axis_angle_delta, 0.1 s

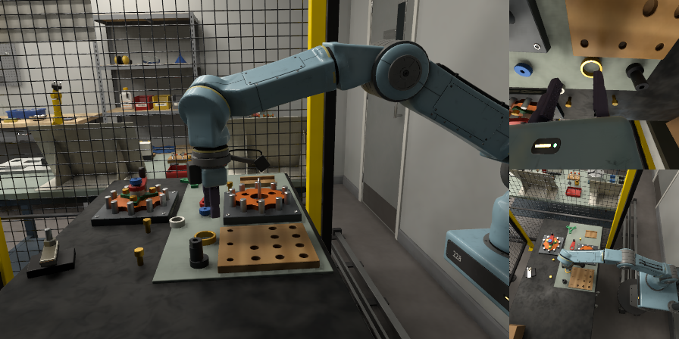R 730 50 64, 0 0 -100, -27 96 0, 50. Base. Camera 685 692 318, -5 -96 -27, -100 6 -3

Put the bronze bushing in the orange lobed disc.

position: 1.2 1.4 -1.6; rotation: 0.87 -0.49 -0.10 0.1; gripper: 5.2
